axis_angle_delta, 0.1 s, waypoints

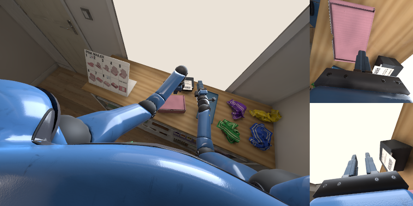R 694 -187 179, 98 19 -3, -2 -5 -100, 26. L 597 -23 141, 0 0 -100, 98 18 0, 0. Camera 93 15 874, 45 11 -88, 24 -97 0

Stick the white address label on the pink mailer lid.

right position: -1.1 2.0 -2.1; rotation: 0.13 0.00 0.99 11.0
left position: 0.0 0.0 0.0
